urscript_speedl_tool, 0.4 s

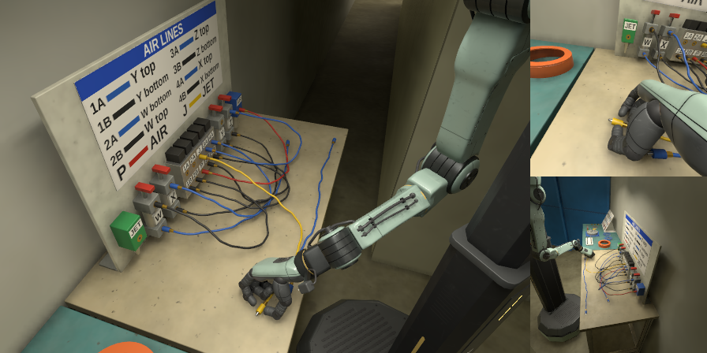R -13 764 399, -24 90 -37, -81 3 59, 10, tips 22 36 129, 23 77 130, 8 52 89, -13 48 79. Base. Camera 762, 0 66 76, 100 0 0

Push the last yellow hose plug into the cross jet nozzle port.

speedl(in_tool([0.000, 0.000, 0.000, 0.00, 0.00, 0.00]), a=5)
rq_move(247)
set_thumb([0.000, 0.010, 0.000])
set_index([0.000, -0.011, -0.002])
set_middle([0.000, 0.000, 0.000])
set_ring([0.000, 0.000, 0.000])
set_base([0.000, 0.000, 0.000])
